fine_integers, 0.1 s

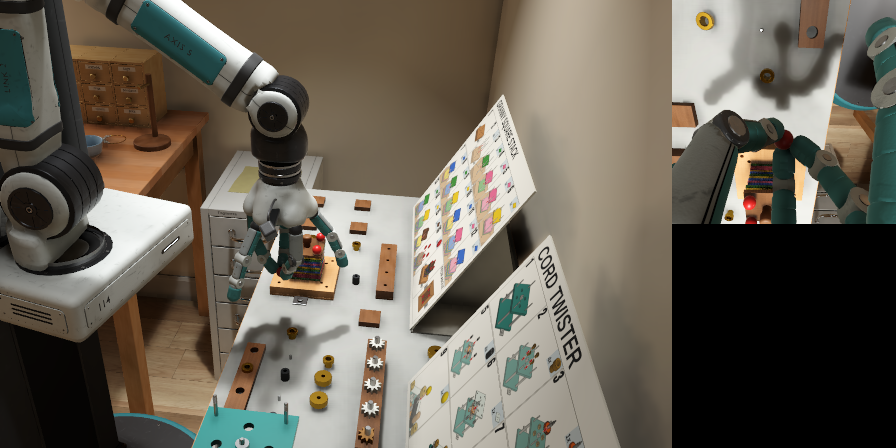R 405 68 115, 0 0 -100, -78 63 0, 10, tips 0 -14 146, 89 -29 145, 8 10 147, -7 10 147, -90 -29 145. Base. Camera 748 -686 658, -28 82 -49, 94 34 3
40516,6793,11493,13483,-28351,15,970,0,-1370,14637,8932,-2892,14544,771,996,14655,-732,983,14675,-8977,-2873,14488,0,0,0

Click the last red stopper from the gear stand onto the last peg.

39864,9175,11822,15490,-27384,-18,0,0,-726,14299,8927,-2880,14550,410,556,14382,-411,536,14406,-9037,-2899,14437,2,1,0
